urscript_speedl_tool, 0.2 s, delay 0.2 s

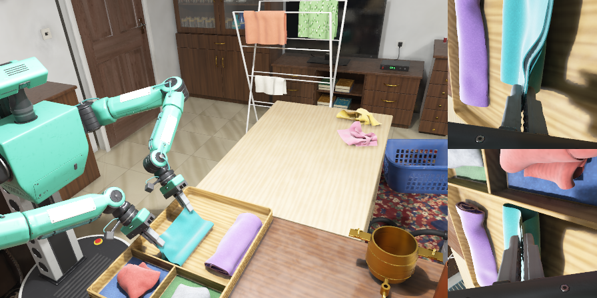R -264 824 827, 65 74 -19, -71 67 21, 5. L -182 819 987, 53 74 -41, -59 67 46, 4. Base. Camera 1668, -3 51 86, 100 7 0

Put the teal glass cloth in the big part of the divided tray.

speedl(in_tool([-0.010, 0.078, -0.016, 0.07, 0.00, 0.00]), a=5) # right
rq_move(241) # right
speedl(in_tool([0.009, 0.083, -0.012, 0.08, -0.02, 0.02]), a=5) # left
rq_move(255) # left
set_base([0.000, 0.000, 0.00])
